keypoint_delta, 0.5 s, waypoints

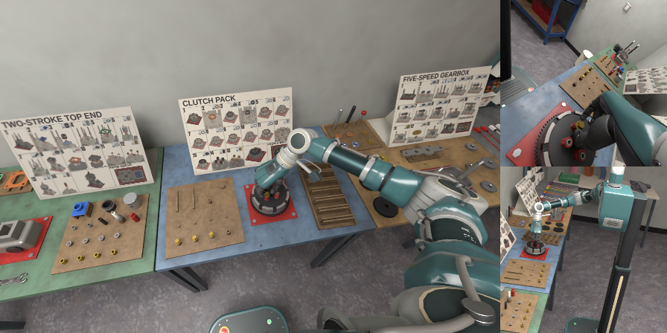R 57 624 357, 1 100 1, -92 1 -38, 9, tips 15 30 124, 15 64 126, 7 44 72, -9 41 66, -22 39 59. Base. Head -11 53. Camera 1526, 0 80 60, 100 0 0

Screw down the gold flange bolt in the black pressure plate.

R499501502482500519518500476t500500500i500500500m500500500r500500500l500500500 B501500500
